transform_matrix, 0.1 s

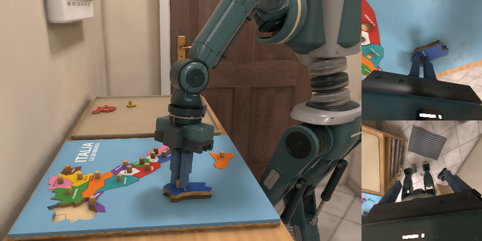R 332 -120 331, 0 0 -100, 0 -100 0, 110. L -124 668 50, -4 13 -99, -96 -30 0, 10. Base. Camera -607 1014 375, 77 -55 -32, -59 -81 0
right matrix: 1.000 0.000 0.000 0.332 0.000 -1.000 0.000 -0.120 0.000 0.000 -1.000 0.331; gripper: 0.110
left matrix: 0.293 -0.955 -0.038 -0.124 -0.946 -0.296 0.133 0.668 -0.138 -0.003 -0.990 0.050; gripper: 0.010
base: 0.000 0.000 0.000

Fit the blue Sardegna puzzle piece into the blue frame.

right matrix: 1.000 0.000 0.000 0.331 0.000 -1.000 0.000 -0.120 0.000 0.000 -1.000 0.331
left matrix: 0.293 -0.955 -0.038 -0.124 -0.946 -0.295 0.133 0.669 -0.138 -0.003 -0.990 0.047; gripper: 0.000
